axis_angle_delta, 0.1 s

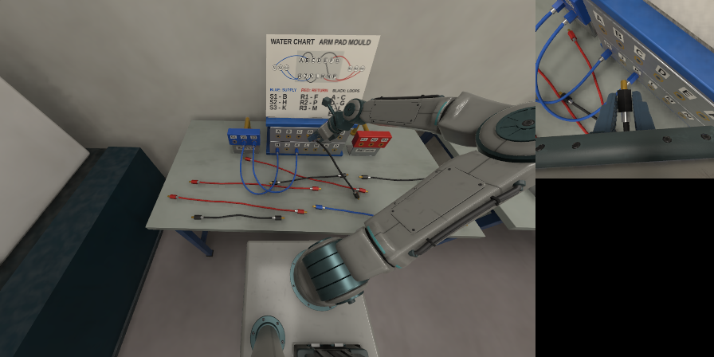R 580 -44 1012, 39 42 -82, 73 -69 0, 19. Base. Head 0 55. Camera -5 150 1539, 57 0 -82, 0 -100 0

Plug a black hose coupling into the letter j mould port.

position: 0.4 3.6 -3.9; rotation: 0.00 0.01 -1.00 0.5; gripper: 0.0
base: 0.0 0.0 0.0
head: 0.0 -0.1
